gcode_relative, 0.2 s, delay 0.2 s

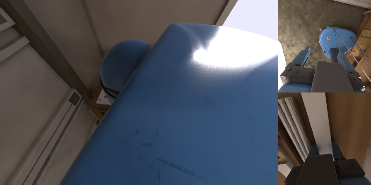R 289 -800 827, 0 0 -100, 1 -100 0, 44. L 174 220 805, 0 0 -100, 0 -100 0, 94. Base. Head -80 56. Camera 42 -69 1562, 10 -55 -83, -98 -18 0

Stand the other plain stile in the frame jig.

T1 G91 G1 X-0.1 Y0.8 Z10.5 A0.0 B0.0 C0.0 S34.6
